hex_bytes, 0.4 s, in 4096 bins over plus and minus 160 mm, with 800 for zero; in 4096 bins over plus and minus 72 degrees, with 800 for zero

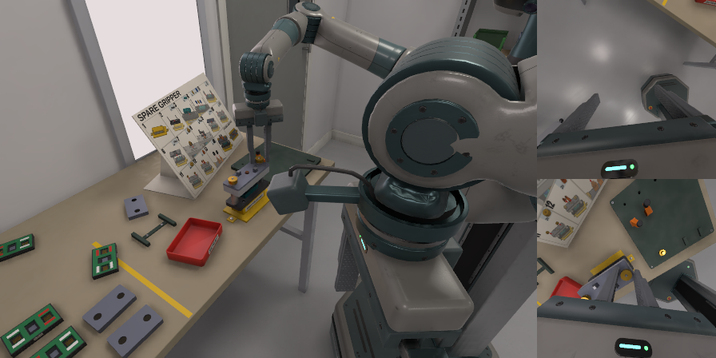R -30 469 757, 0 100 0, 97 0 23, 34. L 97 329 161, 0 100 0, -3 0 100, 128. Base. Camera 604, 0 59 81, 100 1 0

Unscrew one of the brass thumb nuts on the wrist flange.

7FC7FE7FD7FD803809FFC800800800800800800000800800800
